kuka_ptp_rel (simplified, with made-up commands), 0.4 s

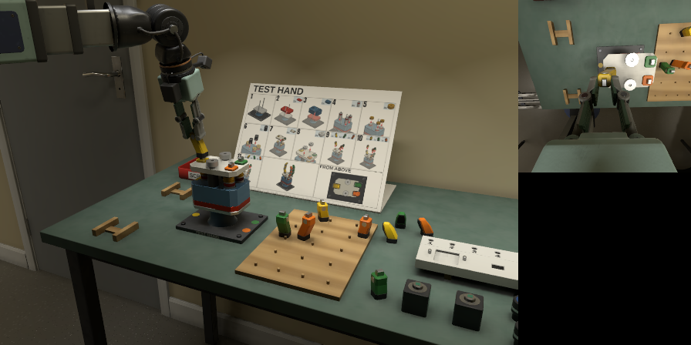R joints 33 90 37 37 9 -77 -35, 560 -285 217, 27 1 -96, 3 -100 0, 20. Torso joints 706. Base. Camera -176 -850 456, 82 45 -35, 47 -88 -2

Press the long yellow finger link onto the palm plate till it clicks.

PTP_REL {A1 0.07, A2 -0.88, A3 0.7, A4 0.7, A5 0.05, A6 0.82, A7 -0.21}
GRIP(0.2)
